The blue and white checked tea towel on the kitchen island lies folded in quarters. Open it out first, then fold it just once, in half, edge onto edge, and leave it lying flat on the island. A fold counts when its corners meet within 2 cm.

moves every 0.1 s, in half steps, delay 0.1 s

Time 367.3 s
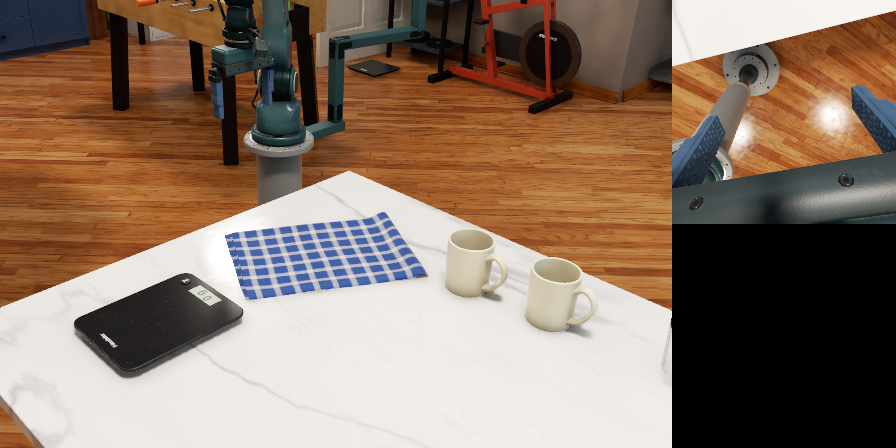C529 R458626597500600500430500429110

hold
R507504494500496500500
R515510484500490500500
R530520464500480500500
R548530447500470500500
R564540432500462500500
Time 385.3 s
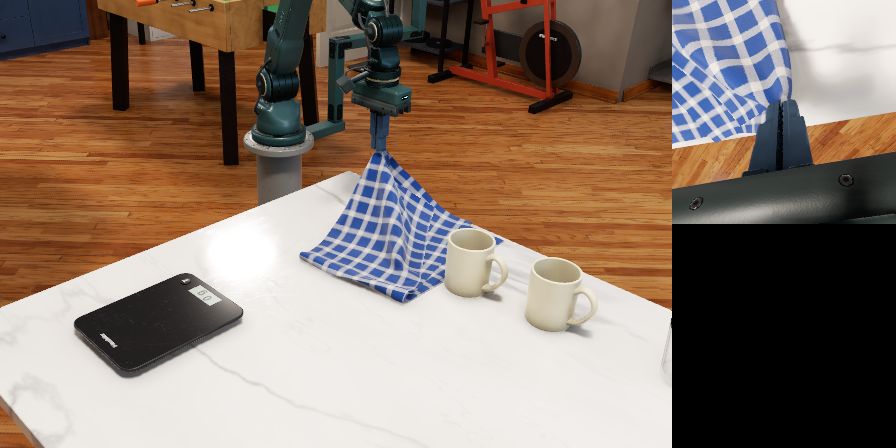C529 R523638584500600500427500568002

R428436418
R429450409
R432466402
R431478395496500500500
R432484391492500499500
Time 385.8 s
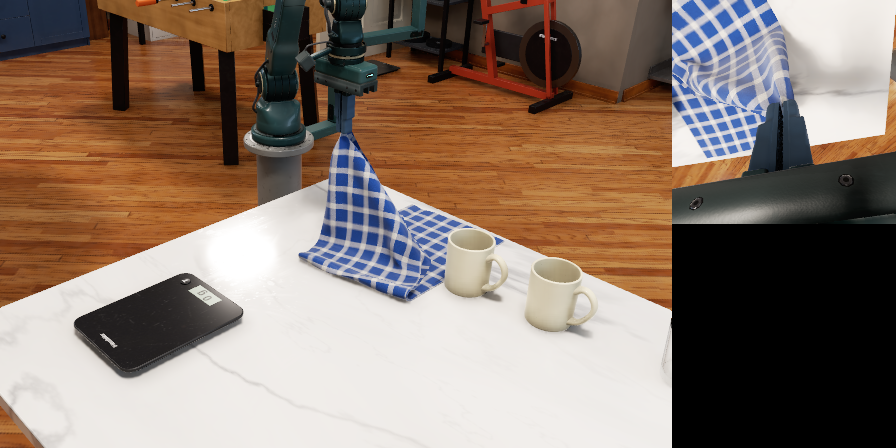C529 R506623563500600500427500568002

R432486391484500498500
R434492392479500499500
R434502392475500499500
R434520396473500498500
R434540403473500498500
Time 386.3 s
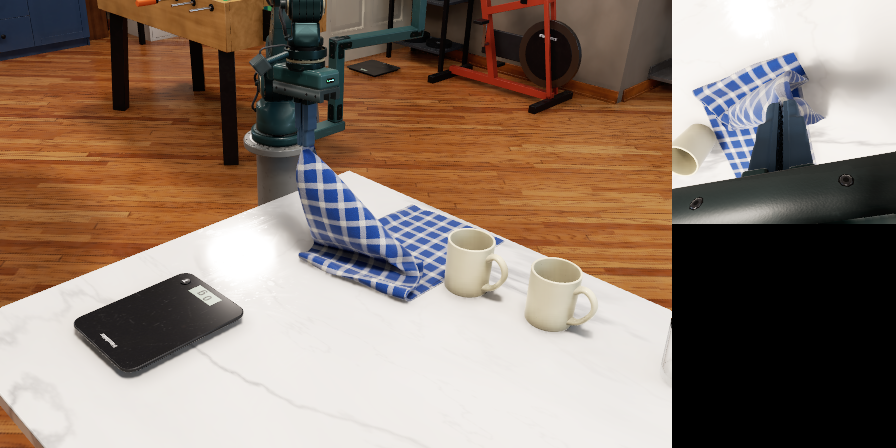C529 R489621538501599488427509568002

R435554405472502500500
R439562407471502502500
R438566404469502503500
R437568406469500503500
R440564415471500504500
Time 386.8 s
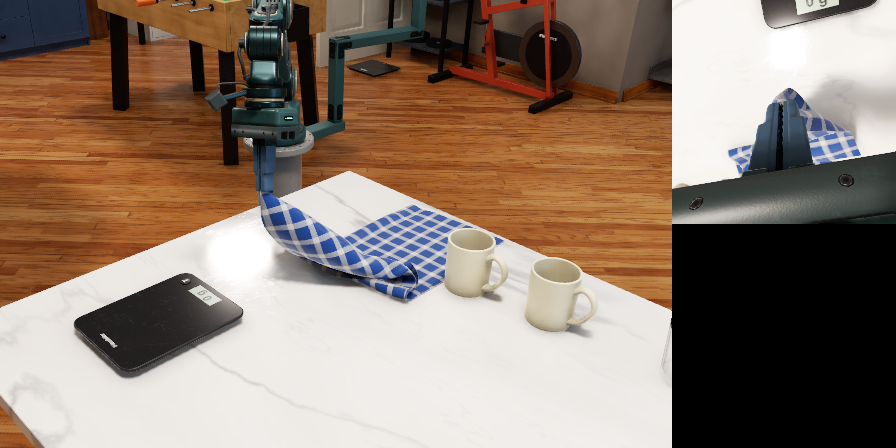C529 R474633515501594466427524564002

R448558429473500503500
R455552443478502502500
R461548455482500502500
R463546463486500503500
R463546467488500504500
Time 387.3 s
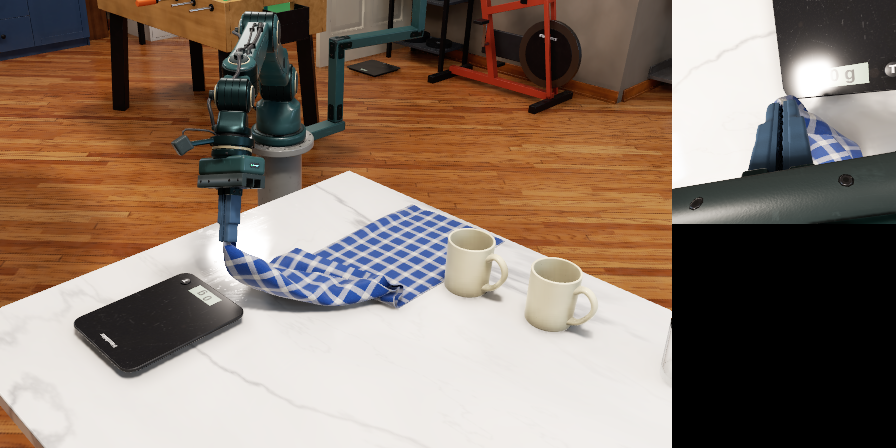C529 R461647498498586449427534559002

R463546467488502504500
R459548467486502503500
R459548467485502505500
R461548468485502505500
R466544472486500503500
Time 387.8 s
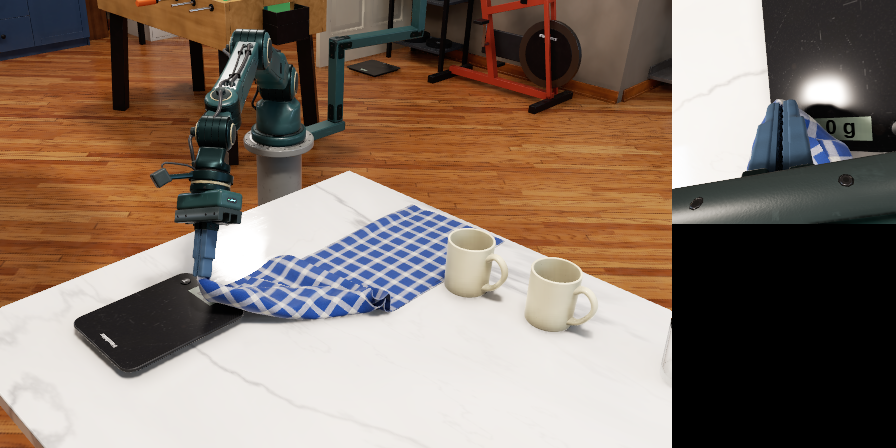C529 R452658491495580440426537556002

R471536476488500504500
R480524484490500503500
hold
hold
hold
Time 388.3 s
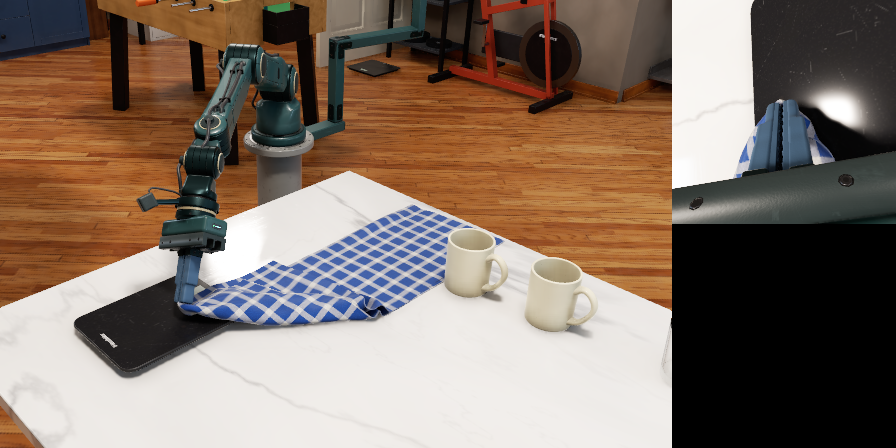C529 R446666486492574434425540553002

R500500500500500500538
hold
hold
hold
hold
hold
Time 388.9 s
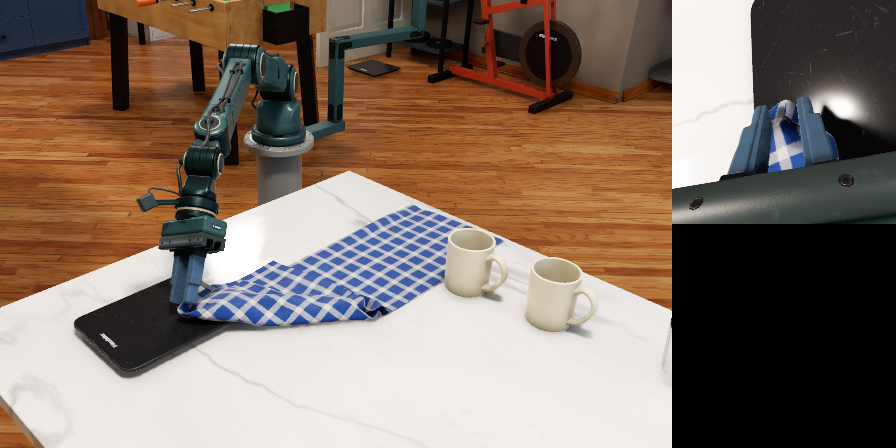C529 R446666486492574433425540553034

hold
R500490500
R501478503
R503458510503500499500
R508444518506498500493
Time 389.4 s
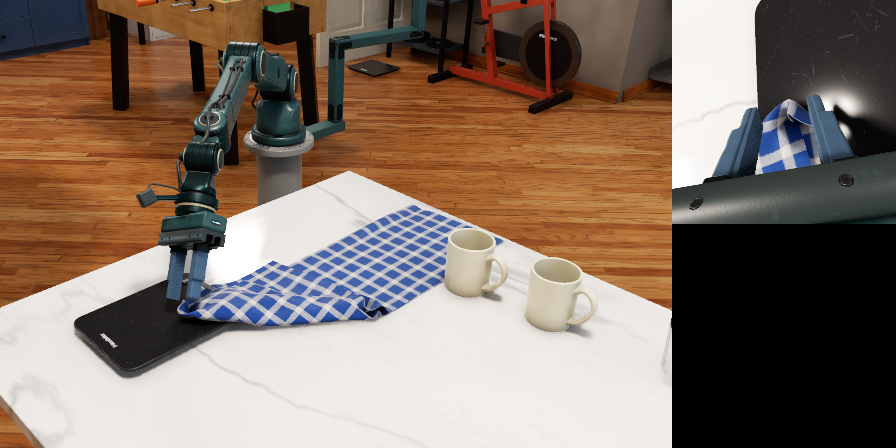C529 R446663486492574433425540553040

R523450536520492503500
R542472559536486507490
R558500578552480509500
R569516588559478509500
R568524587559478509500
